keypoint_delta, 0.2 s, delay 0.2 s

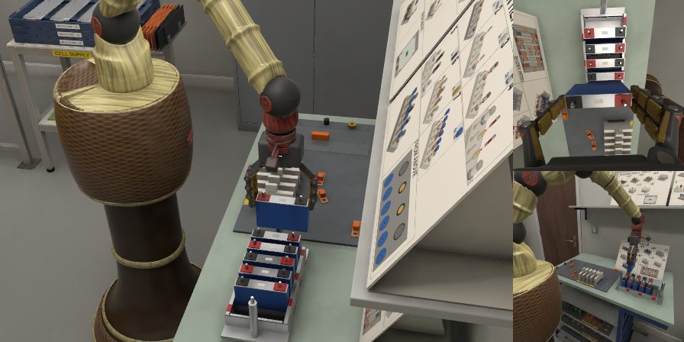R 17 919 1115, -1 100 1, -98 -1 22, 119. Base. Camera 1136, -3 59 80, 100 4 0

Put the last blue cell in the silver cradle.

R456501381490499500510500496
